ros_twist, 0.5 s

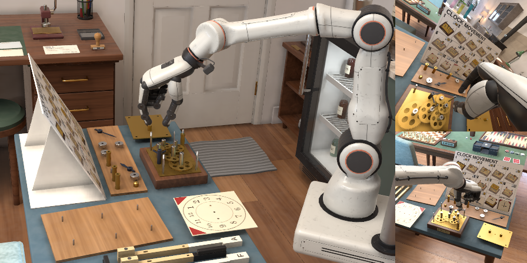R 624 101 136, 5 1 -100, 94 34 5, 13, tips 21 42 176, 21 91 178, 9 62 105, -14 57 94, -30 56 84. Base. Camera 70 1614 913, 25 -86 -45, -95 -31 7

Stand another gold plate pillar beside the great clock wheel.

twist: {linear: {x: 0.164, y: 0.138, z: -0.040}, angular: {x: 0.00, y: 0.02, z: 0.00}}
gripper: {position: 0.013}
thumb: {thumb_x: 0.000, thumb_y: 0.000, thumb_z: 0.000}
index: {index_x: 0.000, index_y: 0.000, index_z: 0.000}
middle: {middle_x: 0.000, middle_y: 0.000, middle_z: 0.000}
ring: {ring_x: 0.000, ring_y: 0.000, ring_z: 0.000}
little: {little_x: 0.000, little_y: 0.000, little_z: 0.000}
cmd_vel: {linear: {x: 0.000, y: 0.000}, angular: {z: 0.000}}
